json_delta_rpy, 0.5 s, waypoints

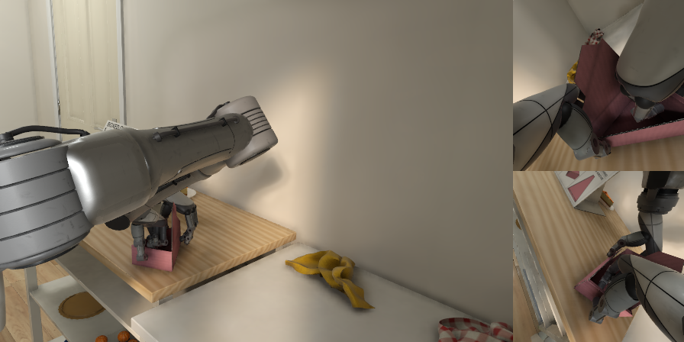R 566 90 25, -8 -13 -99, 96 27 -11, 5, tips 17 37 121, 19 68 123, 7 47 73, -11 44 68. L 691 100 35, 0 0 -100, -29 96 0, 38, tips 12 -13 134, 24 -79 135, 7 -56 138, -11 -61 131. Base. Camera -103 -596 527, 84 48 -27, 51 -86 6

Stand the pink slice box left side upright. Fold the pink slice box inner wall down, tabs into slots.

{"right": {"position": {"x": 0.1, "y": -1.7, "z": -2.9}, "rotation": {"roll": 1.5, "pitch": -5.9, "yaw": 0.0}, "grip": 0.00, "thumb": {"thumb_x": 0.2, "thumb_y": 8.2, "thumb_z": -1.7}, "index": {"index_x": 0.7, "index_y": -9.9, "index_z": -2.9}, "middle": {"middle_x": 0.0, "middle_y": -0.1, "middle_z": 1.1}, "ring": {"ring_x": 0.0, "ring_y": 0.0, "ring_z": -1.0}}, "left": {"position": {"x": 0.6, "y": 0.0, "z": -0.7}, "grip": 0.22, "thumb": {"thumb_x": -5.1, "thumb_y": -12.2, "thumb_z": -1.4}, "index": {"index_x": 0.0, "index_y": 0.1, "index_z": 0.0}, "middle": {"middle_x": -0.9, "middle_y": 9.4, "middle_z": -4.7}, "ring": {"ring_x": 0.0, "ring_y": 0.1, "ring_z": 0.0}}}
